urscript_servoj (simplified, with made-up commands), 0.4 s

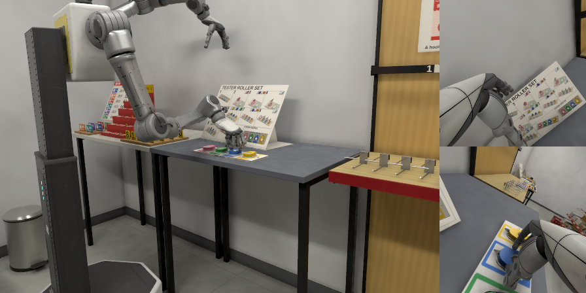R joints 11 11 -21 94 -25 -99 102, 564 -322 879, 16 1 -99, 16 -99 2, 21, tips 15 23 123, 17 73 124, 7 49 68, -11 47 60. L joints 114 37 -89 78 -95 72 -112, 674 -40 1348, 0 0 -100, -100 0 0, 104, tips 9 10 133, 25 -112 135, 7 -113 135, -11 -113 131. Torso joints 893. Base. Camera -373 -1526 1196, 57 80 -19, 81 -58 -3
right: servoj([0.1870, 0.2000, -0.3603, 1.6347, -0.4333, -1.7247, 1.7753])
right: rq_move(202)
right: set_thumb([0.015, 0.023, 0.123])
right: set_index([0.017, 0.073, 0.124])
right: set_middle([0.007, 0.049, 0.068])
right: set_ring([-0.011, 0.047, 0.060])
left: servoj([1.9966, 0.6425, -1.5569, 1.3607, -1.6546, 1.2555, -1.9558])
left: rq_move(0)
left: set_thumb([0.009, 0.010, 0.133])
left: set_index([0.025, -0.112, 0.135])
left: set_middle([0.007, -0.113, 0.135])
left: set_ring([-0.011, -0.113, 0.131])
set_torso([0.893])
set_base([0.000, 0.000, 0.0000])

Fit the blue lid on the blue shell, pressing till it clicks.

right: servoj([0.1864, 0.1995, -0.3599, 1.6249, -0.4335, -1.7155, 1.7796])
right: rq_move(239)
right: set_thumb([0.016, 0.034, 0.120])
right: set_index([0.019, 0.063, 0.121])
left: servoj([1.9958, 0.6414, -1.5570, 1.3581, -1.6544, 1.2551, -1.9576])
set_base([0.000, 0.000, 0.0001])
